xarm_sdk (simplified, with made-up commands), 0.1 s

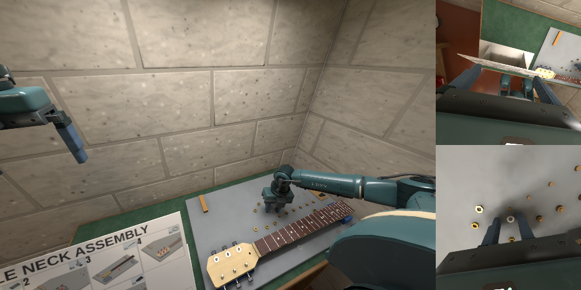R 386 -402 27, 1 2 -100, -35 -94 -2, 36. L 413 185 448, 0 0 -100, 0 -100 0, 110. Base. Head -22 32. Camera 112 -32 611, 79 -32 -53, -37 -93 0
right.set_servo_cartesian([386.5, -402.5, 27.4, -179.0, -0.2, -20.7])
right.set_gripper_position(275)
left.set_servo_cartesian([413.4, 185.0, 448.2, 179.9, 0.0, 0.0])
left.set_gripper_position(850)
base.move(0.0, 0.0, 0.0)
head.move(-22.0, 32.1)

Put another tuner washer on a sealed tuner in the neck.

right.set_servo_cartesian([385.5, -404.8, 27.4, -179.0, -0.1, -20.7])
right.set_gripper_position(169)
left.set_servo_cartesian([413.9, 183.8, 448.4, 180.0, 0.0, 0.0])
base.move(-0.1, 0.0, 0.0)
